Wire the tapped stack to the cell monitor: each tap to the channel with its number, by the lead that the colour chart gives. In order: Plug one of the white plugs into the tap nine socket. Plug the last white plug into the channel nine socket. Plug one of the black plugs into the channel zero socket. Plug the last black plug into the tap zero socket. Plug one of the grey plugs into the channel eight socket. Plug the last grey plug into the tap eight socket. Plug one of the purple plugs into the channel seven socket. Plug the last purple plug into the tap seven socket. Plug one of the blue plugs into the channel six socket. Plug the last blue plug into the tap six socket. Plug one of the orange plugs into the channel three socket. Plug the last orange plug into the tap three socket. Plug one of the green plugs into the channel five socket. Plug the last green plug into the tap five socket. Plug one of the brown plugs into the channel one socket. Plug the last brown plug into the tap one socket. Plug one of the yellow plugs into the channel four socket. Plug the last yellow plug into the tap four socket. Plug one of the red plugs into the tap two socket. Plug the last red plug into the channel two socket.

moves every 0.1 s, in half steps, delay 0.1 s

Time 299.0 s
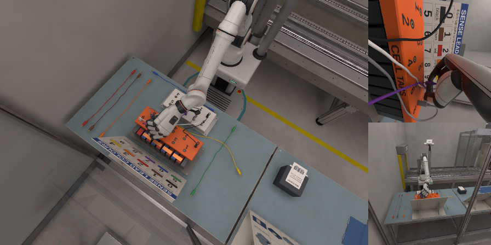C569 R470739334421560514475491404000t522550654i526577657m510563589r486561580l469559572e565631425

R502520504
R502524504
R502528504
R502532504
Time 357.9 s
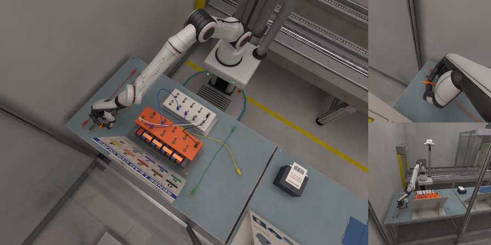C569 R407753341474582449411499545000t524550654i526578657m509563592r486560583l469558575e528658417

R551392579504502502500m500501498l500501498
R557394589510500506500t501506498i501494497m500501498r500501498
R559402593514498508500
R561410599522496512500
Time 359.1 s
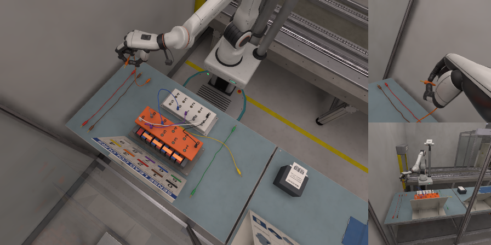C569 R446697402442581490419444516000t524551654i526578657m509564589r486561580l469559573e585622460

R553436555536490532500
R534444532536488530500
R512452512536486528500
R488466488540484527500
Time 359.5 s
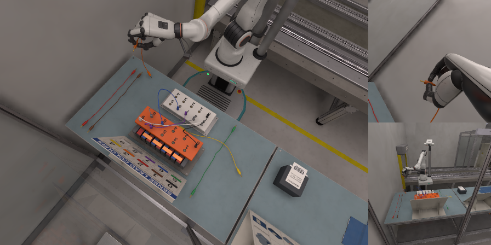C569 R456682413424565504435425492000t524551654i526578657m509564589r486561580l469559573e603625472

R472476470546480529500
R459490455550476529500
R455502447554472531500
R457516445556466533500
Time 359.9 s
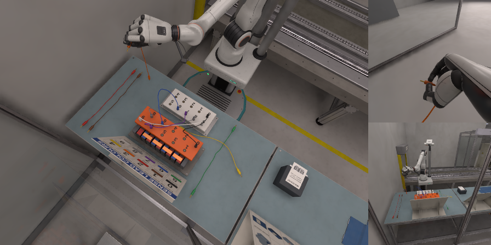C569 R447677405410542512458424450000t524551654i526578657m509564589r486561580l469559573e595623466

R465528450556464533500
R477536458554462533500
R490540466550460531500
R508544472546456527500
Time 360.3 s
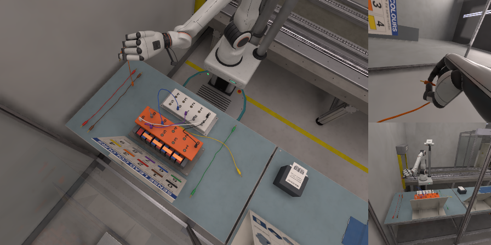C569 R441682395402519502487443419000t524551654i526578657m509564589r486561580l469559573e585622459

R522544476542454523500
R542544479540454521500
R560542479538452521500
R578540479536450518500
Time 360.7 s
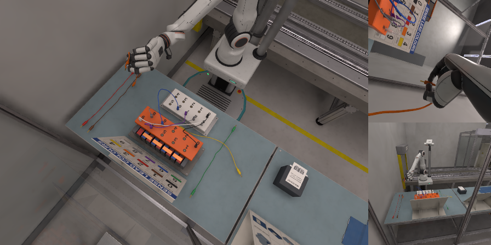C569 R448690389404506474524473407000t524551654i526578657m509564589r486561580l469559573e577623457

R590540481536446516500t502506497r500501499
R600544483536444514500t500506498i501493497
R606552485536444510500
R608562489534444504500
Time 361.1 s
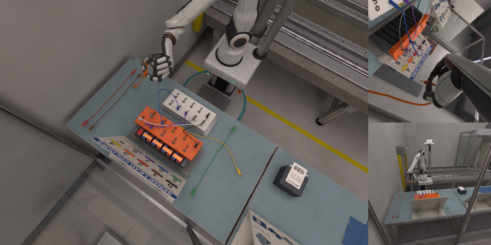C569 R469700383420506440560502420000t524551654i526577657m509564589r486561580l469559573e577623458

R608574493532444500500
R604584497530448494500
R598590499526452488500
R588592501522458482500
